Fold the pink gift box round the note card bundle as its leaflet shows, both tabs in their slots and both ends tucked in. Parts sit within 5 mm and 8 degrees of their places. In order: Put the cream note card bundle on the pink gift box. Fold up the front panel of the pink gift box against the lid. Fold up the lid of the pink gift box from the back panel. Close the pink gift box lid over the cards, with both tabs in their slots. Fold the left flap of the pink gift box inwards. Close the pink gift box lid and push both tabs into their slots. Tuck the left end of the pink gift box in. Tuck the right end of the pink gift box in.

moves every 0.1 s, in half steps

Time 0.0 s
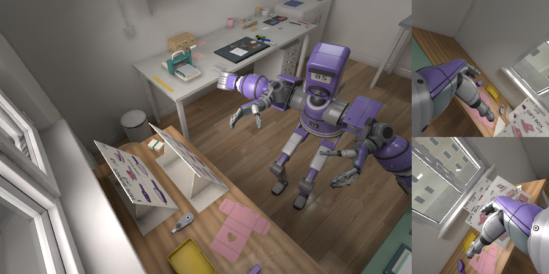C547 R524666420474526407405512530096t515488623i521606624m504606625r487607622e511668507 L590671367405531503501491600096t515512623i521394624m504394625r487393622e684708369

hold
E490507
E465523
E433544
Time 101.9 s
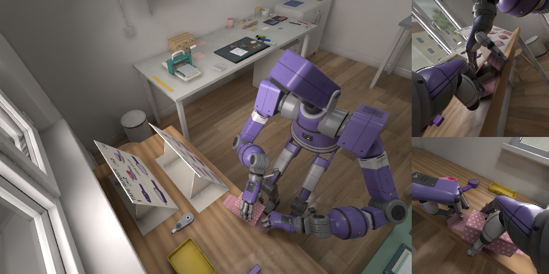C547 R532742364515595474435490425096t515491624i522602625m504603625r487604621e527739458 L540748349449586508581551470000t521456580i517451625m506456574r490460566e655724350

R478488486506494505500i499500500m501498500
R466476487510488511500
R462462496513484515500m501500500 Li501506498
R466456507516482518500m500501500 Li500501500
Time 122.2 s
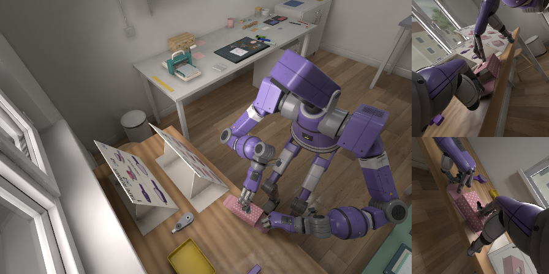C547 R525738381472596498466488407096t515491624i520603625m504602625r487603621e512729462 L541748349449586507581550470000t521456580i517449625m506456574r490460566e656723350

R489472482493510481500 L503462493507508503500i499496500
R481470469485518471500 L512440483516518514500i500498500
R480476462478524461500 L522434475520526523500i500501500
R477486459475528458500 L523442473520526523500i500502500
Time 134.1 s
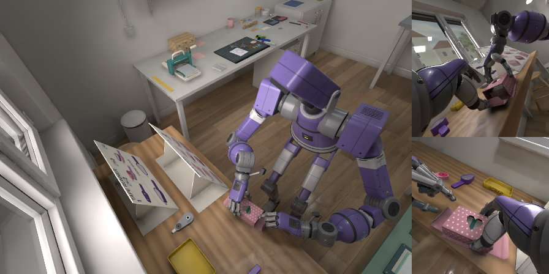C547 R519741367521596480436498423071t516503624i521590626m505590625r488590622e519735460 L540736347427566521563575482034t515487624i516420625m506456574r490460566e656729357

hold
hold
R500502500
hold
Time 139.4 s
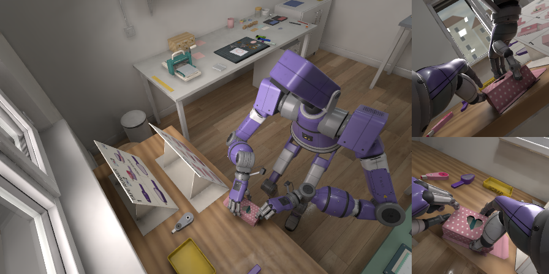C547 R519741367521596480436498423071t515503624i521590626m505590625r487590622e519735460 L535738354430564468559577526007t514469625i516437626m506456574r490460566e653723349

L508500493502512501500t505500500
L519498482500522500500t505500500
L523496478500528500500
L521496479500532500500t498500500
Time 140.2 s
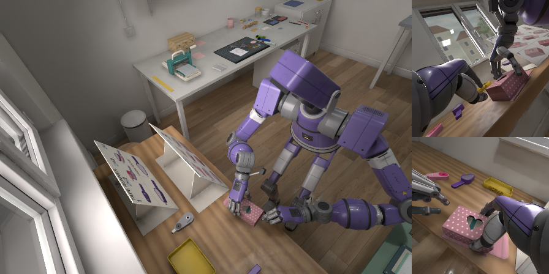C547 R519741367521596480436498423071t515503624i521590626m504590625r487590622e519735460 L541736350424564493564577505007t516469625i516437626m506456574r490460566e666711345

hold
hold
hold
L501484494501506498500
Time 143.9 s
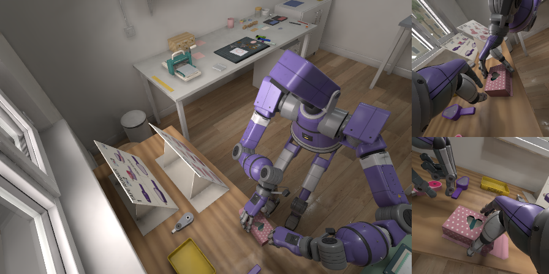C547 R532740349513596474414498449096t515491624i521602625m504602625r487603622e526732437 L544726325480597513582524448007t515469625i516437626m506456574r490460566e640696329

R498454505498488504500e458470490 L496502509503486497500
R492452512500472509500e447468506 L494504513507478494500
R490464517500456513500e447472524 L493504515510472493500
R488476521501448516500 L491504516510468493500
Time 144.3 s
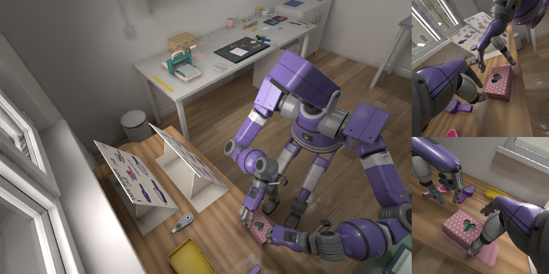C547 R530731352511597477429492430096t515491624i521602625m504602625r487603622e516727438 L543727328481597515591523465007t515469625i516437626m506456574r490460566e642696329

R487484523501446518500 L489506519510466492500
R488490521499446517500 L491506520510464492500
R488492521497446516500e465486552 L491504520510464492500
R487494525494446517500e468486560 L491506520510464492500
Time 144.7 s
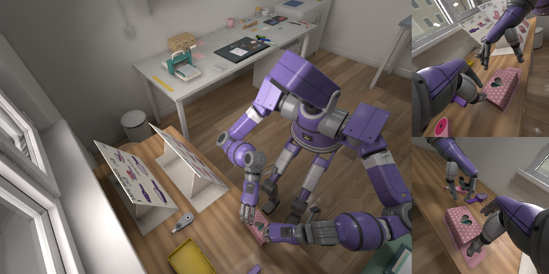C547 R527729357507598480465483408096t515491624i521602625m504602625r487603622e507723449 L541728332484597518598518492007t515469625i516437626m506456574r490460566e645696329

R486498526489448515500 L490504517510464493500
R481502531483448514500 L491504520510464492500
R481502533475452511500 L491506520510464492500
R482506534466458507500 L489506519510464492500
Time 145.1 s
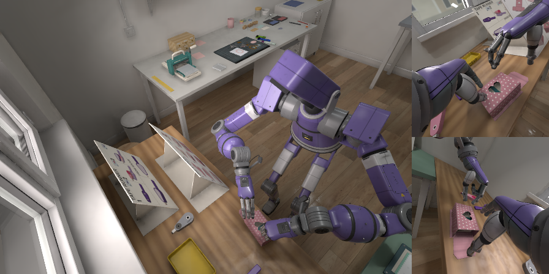C547 R524729363506594467503467406096t515491624i521602625m504602625r487603622e501718466 L539729336484597521597511520007t515469625i516437626m506456574r490460566e644696329

R482510536460462501500 L489506519510464492500
R483512532461470498500 L493504516510470493500
R484510526463478494500 L494502513507476494500
R486512522466482493500 L496502509506480496500
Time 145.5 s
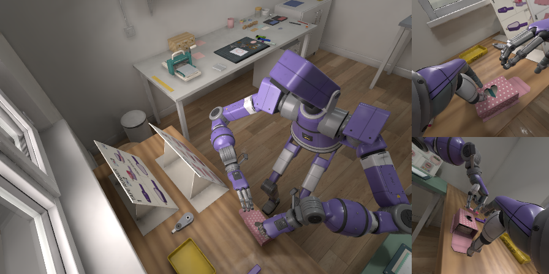C547 R521730369517581444522442422096t515491624i521602625m504602625r487603622e499711486 L537730340484596524591505541007t515469625i516437626m506456574r490460566e641698330

R483512519472488494500e508494536 L496502509506482496500
R487510514477492494500e527526523 L497504507504484495500
R494504508486494496500e523526513 L498502505
Re507510503
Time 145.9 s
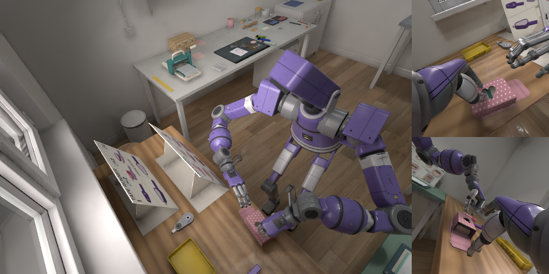C547 R519731371523572435523431432096t515491624i521602625m504602625r487603622e502713492 L536731341484596525587502549007t515469625i516437626m506456574r490460566e639699330

hold
R501500498500500500500
hold
Lt500505501i499492501m499500505r500501502
Lt499519502i499478502m499495523r500502515
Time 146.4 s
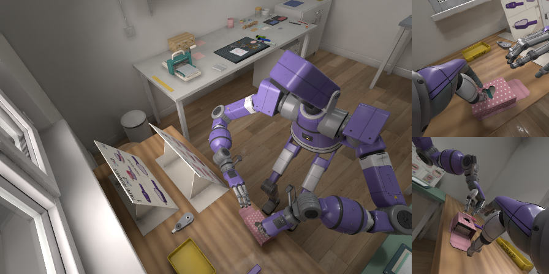C547 R519731371523572435523431432096t515491624i521602625m504602625r487603622e502713491 L536731341484596525587502549008t515470625i515436626m506456575r490460566e639699330

Lt500533501i502466501m497472544r498489540
Lt500537497i504469498m496449544r497450553
Lt501526496i506478496m497451528r496434539
Lm502469508r499445515
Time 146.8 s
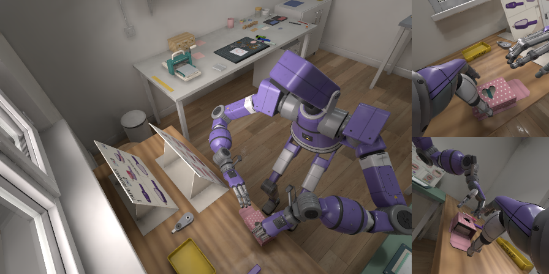C547 R519731371523572435524431432096t515491624i521602625m504602625r487603622e502713491 L536731341484596525587502549077t515504625i518403627m502421623r487435617e639699330

Lm502481500r501478500
Lr501492498
hold
hold
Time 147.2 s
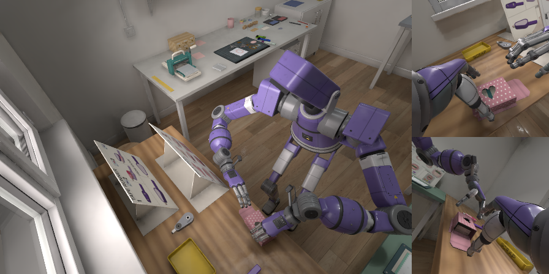C547 R519731371523572435524431432096t515491624i521602625m504602625r487603622e502713491 L536731341484596525587502549096t515512623i521397625m504395626r488396622e639699330

hold
Ri499501500m500492500r500498500 Lr500499500
Rt500498499i497502499m500467492r500476499
Rt500497499i496503499m501447469r501447482
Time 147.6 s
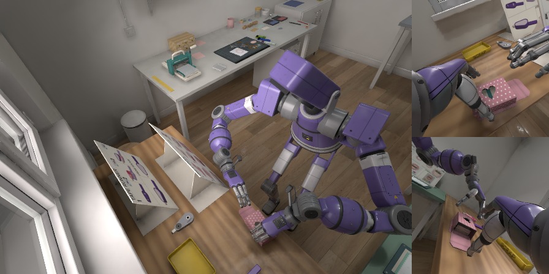C547 R519731371523572435524431432085t515491624i519602625m504581622r487589622e502713491 L536731341484596525587502549096t515512623i521397625m504394625r487393621e639699330

Ri496504498m502453453r502443457
Rm502475459r503463451
Rt500499500r502488465
Rm500499493
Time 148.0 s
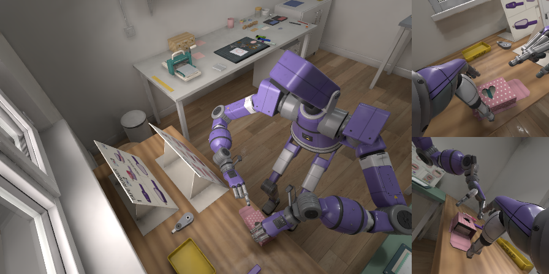C547 R519731371523572435523431432072t515488623i516606623m506544576r490540571e502713491 L536731341484596525587502549096t515512623i521397625m504394625r487393621e639699330

Rr500500494
Rr500500496
hold
hold
hold
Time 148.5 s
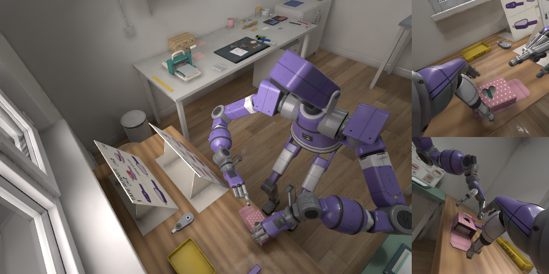C547 R519731371523572435524431432072t515488623i516606623m506544575r490540566e502713491 L536731341484596525587502549096t515512623i521397625m504394625r487393621e639699330

hold
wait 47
R500514500494500499500t500505501i499488502 L498520499t500496501i500499500r500504500
R500526500488500497500t500511501i499482502 L498540499t500497501i500501500m500504500
R500520500t500511501i500483501 L500546500
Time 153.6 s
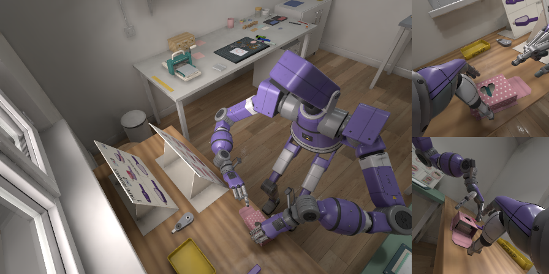C547 R519735371524568431522427435057t515495624i515592625m506544575r490540566e506719492 L536736341484596525587502549096t515509624i521398625m504396625r487397621e639701331

Rt500513500i500487500 L500542500m500503500
R500500500t500512500i500495500 L500526500
Rt500512500i500494500
Rt500503500i500495500m500500499
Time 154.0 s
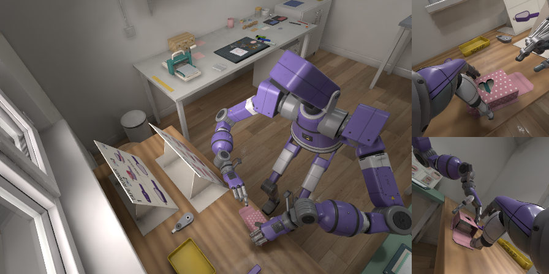C547 R519735371524568431523427435038t515510624i515582625m506544575r490540566e507720492 L536740341484596525587502549096t515509624i521398625m504397625r487397621e640703332

Rt500506500i500490499m500500497r500501498 L502500501
Rt500503500i500499500m500499500r500501500
Rt500504500i500498500 Lt500497500i500504500m500503500r500503500
Rt500501500i500504501m500500501r500500501 Lt500495500i500506500m500505500r500506500
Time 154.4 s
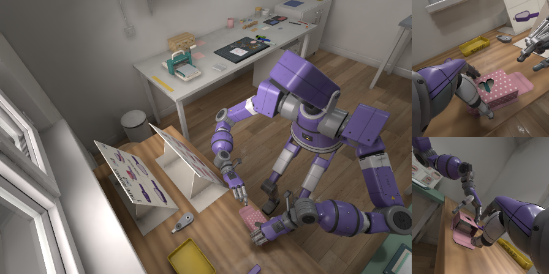C547 R519735371524568431523427435032t515513624i515578625m506543574r490541566e507720492 L536741341484596525587502549092t515507624i521401625m504399625r487399621e640703332

Lt500495500
Ri500502500 Lt500495500i500505500m500505500r500506500
Lt500494500i500505500m500505500r500506500
Lt500494500i500506500m500505500r500506500
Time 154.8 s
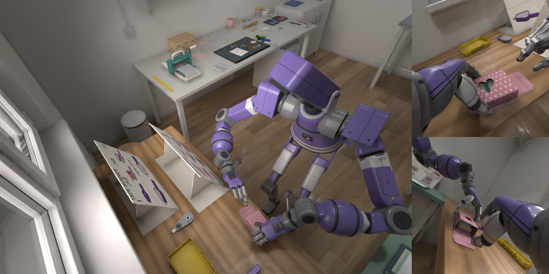C547 R519735371524568431523427435033t515513624i515580625m506544574r490541566e507720492 L536741341484596525587502549078t515500624i520408625m504405625r488407621e640703332

Lt500495500i501505500m500505500r500506500
Lt499495500i501506500m500505500r500506500
Lt499500500i501500500m500505500r500506500
Lm500505500r500500501
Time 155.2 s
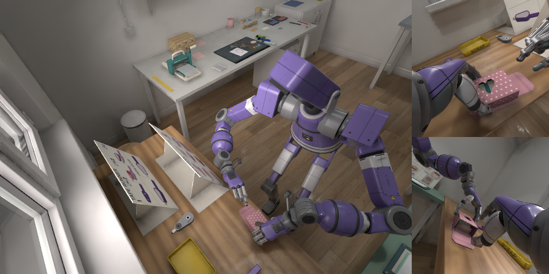C547 R519735371524568431523427435033t515513624i515580625m506544574r490541566e507720492 L536741341484596525587502549073t515499624i521411625m504410625r488411621e640703332

Li500499500m500505500r500499500
Lt500493501i499504501m500499500r500501500
Lt500488501i499507501m500501500r500501500
Li500507500
Li500506500m500503500r500502500
Lr500502500
R500502500
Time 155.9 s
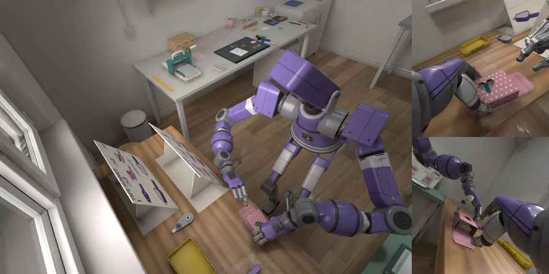C547 R519735371524568431523427435033t515513624i515580625m506544574r490541566e507720492 L536740341484596525587502549072t515498625i521411626m504411626r487411622e640703332

R501514498
R502524496
R504524495 L500492500e500490496
R504520495 L500484500
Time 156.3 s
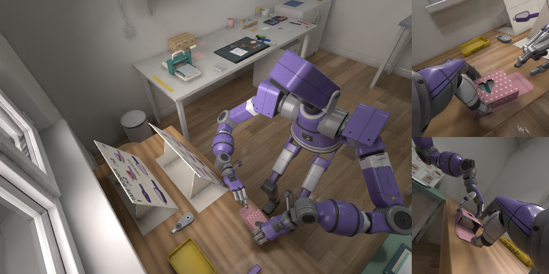C547 R520739370524568431522427435033t515513624i515580625m506544574r490541566e510722491 L536739341484596525587502549072t515498625i521411626m504411626r487411622e640703331

R502512496 L498480499
L500482500
R500502500 L500488500
hold
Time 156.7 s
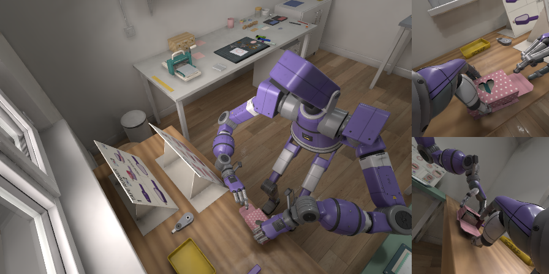C547 R520741369524568431523427435033t515513624i515580625m506544574r490541566e510724490 L536737341484596525587502549072t515498625i521411626m504411626r487411622e640701331

hold
hold
R506500492 L500496500t500486500i500507500m500503499
R510502483500498500500 L500494500t500485500i500508500r500502500
R512500479 Lm500504500
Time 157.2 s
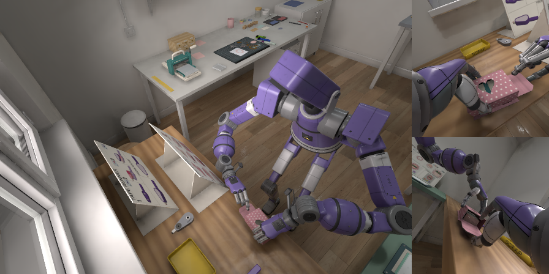C547 R521741368524568431523427436033t515513624i515580625m506544574r490541566e510724488 L536736341484596525587502549071t515498625i521411626m504411625r487411622e640701331

R510500483e494498484 L500500500m500504500
R507500490e495498491 L500512500
R503500497e499500497 L500522500
L500522500
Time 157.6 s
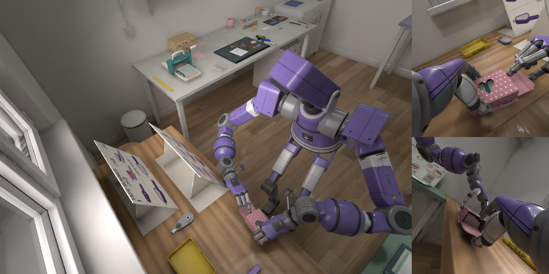C547 R522741365524569431523427435034t515513624i515580625m506544574r490541566e510724486 L536738341484596525587502549071t515498625i521411625m504411625r487411622e640702331

R501496498 L500516500
R502486495502500501500t500501500 L499512502
R505474489505500502500 L500506500
R509468484 L500504500
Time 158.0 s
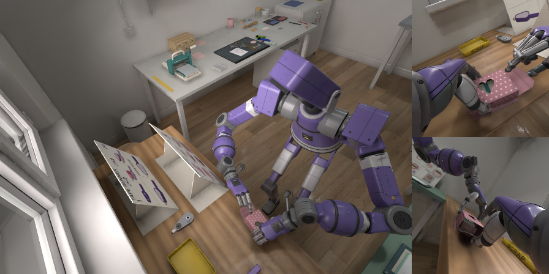C547 R523738364524570433524428434034t515512624i515580625m506544574r490541566e506721485 L536740341484596525587502549071t515498625i521411625m504411625r487411622e640703332

R511464481e463464481
R513466477e467468476
R515470472t500502500e474476470
R516478470e482484468
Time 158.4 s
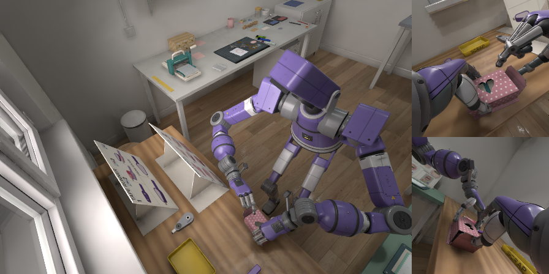C547 R526731359524570433524429434034t515512624i515580625m506544574r490541566e499715480 L536741341484596525587502549071t515498625i521411625m504411625r487411622e640703332

R515484472e487492470
R512490479e495498478
R508494486
R508498488t500502500
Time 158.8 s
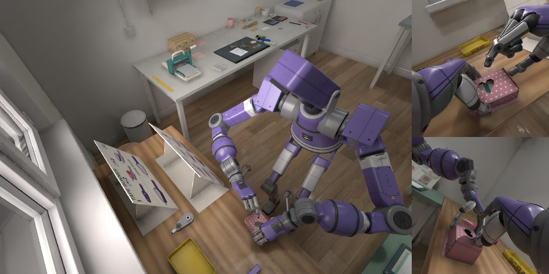C547 R528728354524570433524429434035t515512624i515580625m506544574r490541566e498714475 L536741341484596524587502549071t515498624i521411625m504411625r487411622e640703332

R508500488
R506502492t501505500
R503502493500500500500
Rt501507500
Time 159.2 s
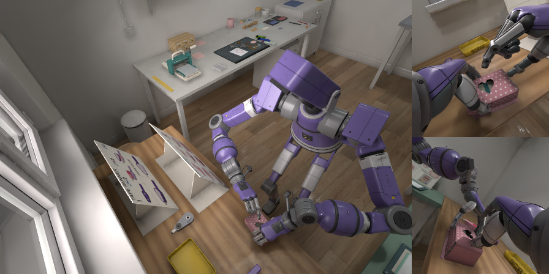C547 R529728353523571433524429433037t514510624i515580625m506544574r490541566e498714473 L536741341484596524587502549071t514497624i521411625m504411625r487411622e640703332

R503502497500500500500t501508500
R498500504504500500500
R492498512510500502500t502509499
R488500521519500506500
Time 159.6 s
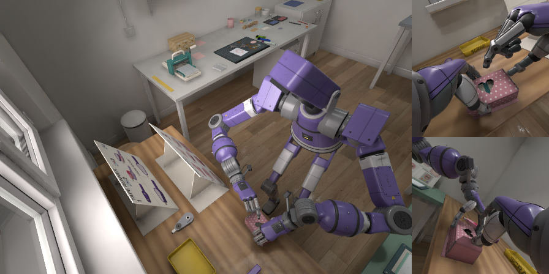C547 R528728354523574437525433430031t515516624i515580625m506544574r490541566e497713474 L536741341484596524587502549071t514498624i521411625m504411625r487411622e640703332

R483506527526500510500
R480508528530500511500t500497500
R481508527528500511500t499495501
R488504517517500506500
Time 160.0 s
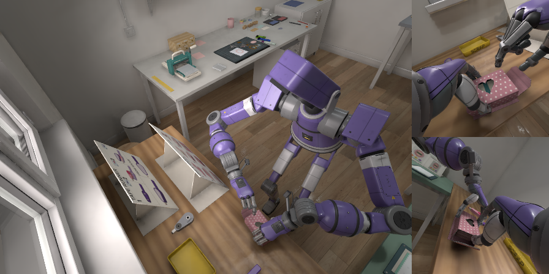C547 R525730360517586451529448419029t516518624i515580625m506544574r490541566e494708475 L536741341484596524587502549071t514498624i521411625m504411625r487411622e640703332

hold
Rt500499500
R500500500 Lt502486500
hold
hold
